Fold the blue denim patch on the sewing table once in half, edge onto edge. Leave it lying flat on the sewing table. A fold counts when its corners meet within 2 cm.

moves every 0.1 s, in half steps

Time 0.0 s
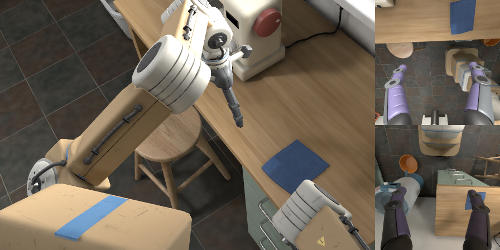C555 R524723311500600500448500585126t500426646i500574647e535637260 L487716407500600500552500414126t500575646i500426647e472627354

R500498496 L498496496t500499500i500501500
L502498496500498500500t500488500i500512500
L508502494498494500500
L514506491498486498500t500489500i500511500
L522508491496480496500t500493500i500511500
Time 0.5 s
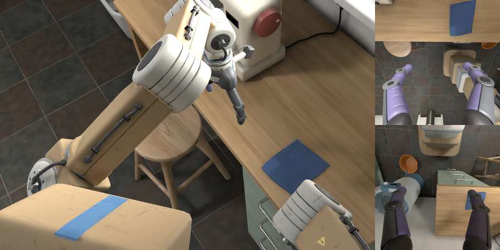C555 R524724311500600499448500585126t500426646i500574647e535637260 L489717406500600499558499418106t500561646i500439647e472628355

L530512489494474496500t500494500i500511500
L536516488492470496500t500495500i500511500
L537520486494466496500t500494500i500511500e505520522
L537520486494466494500t500493500i500511500e511528520
L537520486492466494500t500492500i500511500e511530520
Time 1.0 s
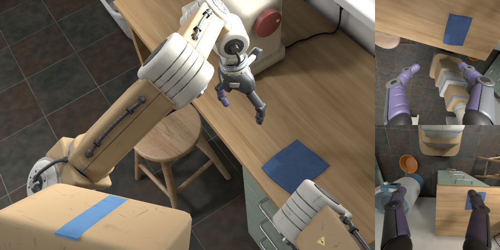C555 R524724311500600499448500585126t500426646i500574647e535637260 L499723403505600493578492438079t500551647i500456647e473631359

L537522486492466494500t500492500i500511500e509530522
L537524486492466494500t500492500i500511500e509530518
L535524486492466494500t500492500i500505500e511534516
L535524486492466496500t500493500i500505500e509532516
L533526486492466496500t500490500e509532514
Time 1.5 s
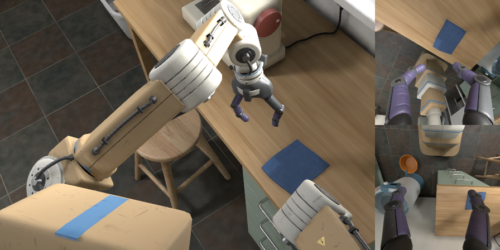C555 R524724311500600499448500585126t500426646i500574647e535637260 L509730400511599487593485466056t500539647i500467647e476639363

L533528486492466494500t500493499i500515497e509532512
L531528487494466494500i500501500e512534505
L532530489494466494500t500490498i500512497e512538507
L530530489492466494500t500499500i500494501e510538508
L530532489492466494500e508536508
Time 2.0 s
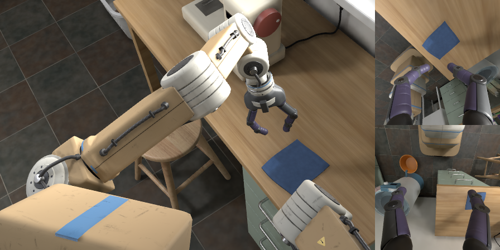C555 R524724311500600499448500585126t500426646i500574647e535637260 L518739397520597485598480498039t500530645i500474646e479647364

L528532489494466494500e510534504
L525534487494466496500e510534502
L524536489492466496500e508538504
L522536489492466494500e510542500
L522538491492464494500
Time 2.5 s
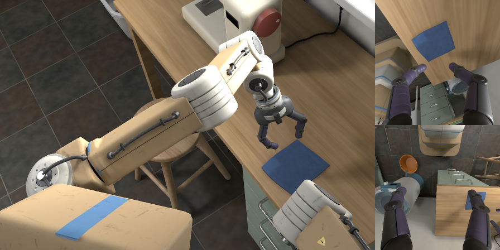C555 R524724311500600499448500585126t500426646i500574647e535637260 L524748395527595485594478527047t500532646i500469647e481656364

L520540489494464494500
L516540491494466494500e508536496
L512536491494470496500
L510532494494474496500
L508524496496480496500
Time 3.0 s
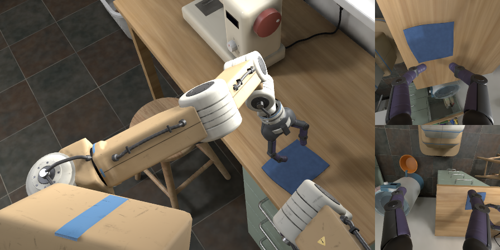C555 R524724311500600499448500585126t500426646i500574647e535637260 L529760394535593488580478556047t500532646i500469647e483663363

L504516496498484498500
L500506496
L500500496500496500500
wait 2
L498496496
hold
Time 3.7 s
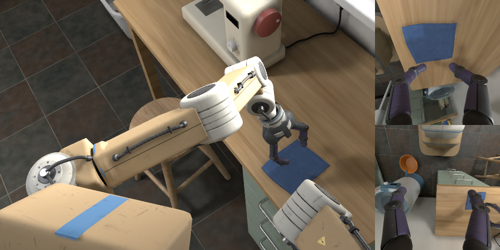C555 R524724311500600499448500585126t500426646i500574647e535637260 L530762394536593489576478561047t500532646i500469647e483665362

L498500496
L498508498
L498520498500502500500
L498536498
L496550498500502500500
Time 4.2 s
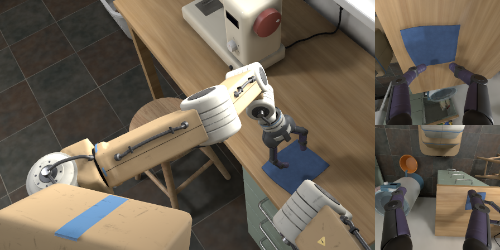C555 R524724311500600500448500585126t500426646i500574647e535637260 L530767394535593489577478560047t500532646i500469647e483669364

L496552500502504498500
L498550498
L498538496
L498526496500500500500
L498512498
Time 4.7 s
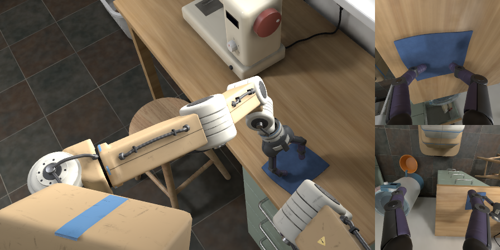C555 R524724311500600500448500585126t500426646i500574647e535637260 L530779394536593488578478558047t500532646i500469647e481679367

L498502498
L498500496
L498500496
hold
Li500499500
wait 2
L496498496500502500500
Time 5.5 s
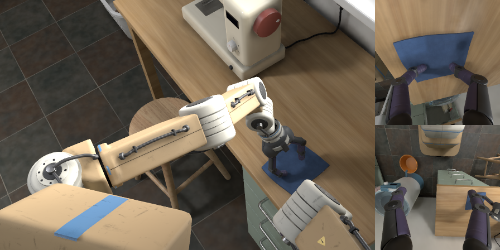C555 R524724311500600499448500585126t500426646i500574647e535637260 L530780394536593488578478558047t500532646i500469646e480680367

L487498489500504500500
L475498481502508500500
L461498470502510500500i500497501
L452498464500512500500i500496501
L456498468500512500500
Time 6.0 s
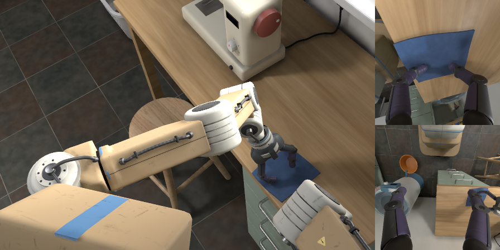C555 R524723311500600499448500585126t500426646i500574647e535637260 L521780388535593485583477552045t500532646i500471646e483677362

L469498477500510500500i500495501
L483498487
Li500494501
hold
Li500493501
L498496496500498500500
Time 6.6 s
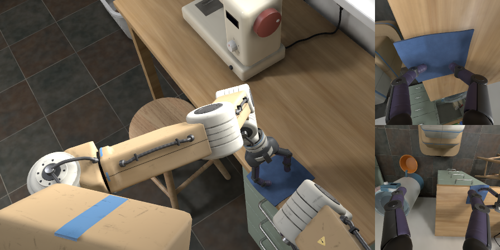C555 R524724311500600499448500585126t500426646i500574647e535637260 L518780387534593484584477549046t500532646i500469646e484677360

L492486492500494500500i500493502
L483478485498492500500
L467484473i500500501
L450500464500498498500i500504499
L450514464506500492500
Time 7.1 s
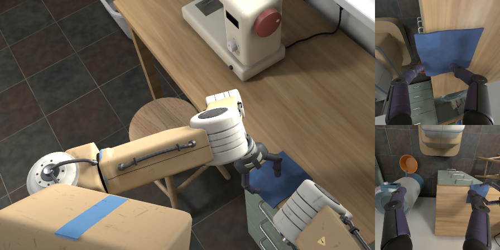C555 R524723311500600499448500585126t500426646i500574647e535637260 L511778381536592486582476553050t500532646i500466647e486673356

L461522474509500486500i500503499
L473526481515500477500
L486522491519500473500
L502514500519500473500
L514510507517500477500
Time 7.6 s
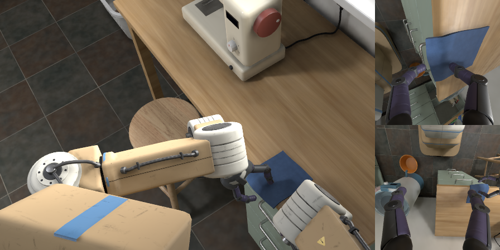C555 R524724311500600499448500585126t500426646i500574647e535637260 L507784379553585497575455548048t500532646i500468647e486680352

L523506513511500483500
L525500515508500490500
L516498509504500494500
hold
hold
hold
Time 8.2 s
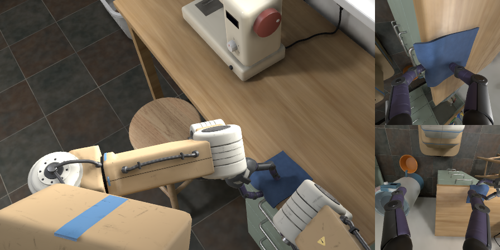C555 R524724311500600499448500585126t500426646i500574647e535637260 L512785382560580501571446545048t500532646i500468647e486683353

hold
hold
L498494496
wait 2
Lt500501500i500499500
L500500500t500504500i500496500
L500504502
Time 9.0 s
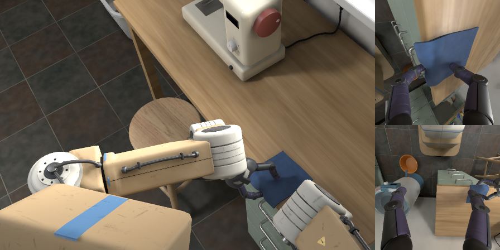C555 R524724311500600499448500585126t500426646i500574647e535637260 L512785382560580501571446545049t500533646i500467647e486683353

L502502502
L504498502
L504496502
hold
hold
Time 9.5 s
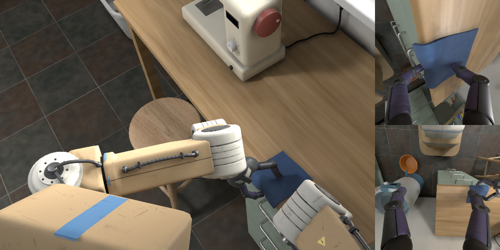C555 R524724311500600499448500585126t500426646i500574647e535637260 L513786383560580501571446545055t500536646i500464647e485683353

hold
L494496494t500498500i500503499
L488494491502498500500t500495500i500509499
L486494491t500499500i500502500
L488494491t500496499i500506499e500496504
L490494492t500496500i500502500
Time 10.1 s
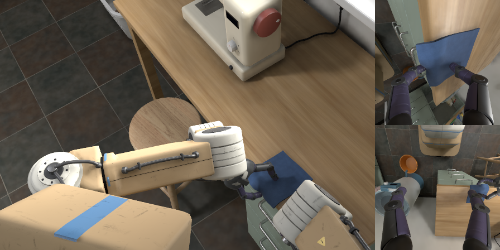C555 R524724311500600499448500585126t500426646i500574647e535637260 L511785382560580503570445545048t500533646i500469646e486683352

L492492492t500497500i500504500
L492492492t500497501i500503501
L490494492t500496501i500504501
L492494492t500496500i500504500
L492494492t500495500i500505500
